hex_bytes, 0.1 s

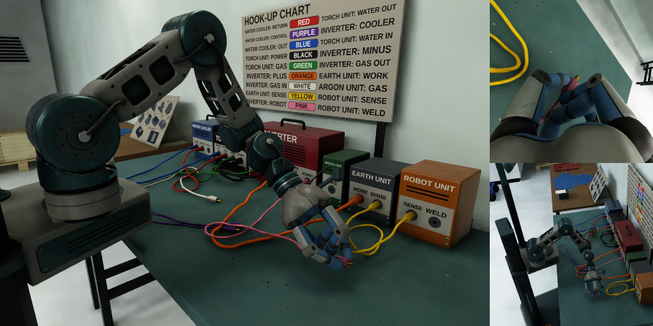R 171 345 519, 50 65 -56, -75 0 -67, 12, tips 0 -17 159, -13 0 129, 0 15 156, 23 0 97. Base. Camera 391, -1 28 96, 100 2 0

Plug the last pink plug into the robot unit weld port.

8A37E78268B97D4763FFF8008207E2800800800800800800800800800800800800
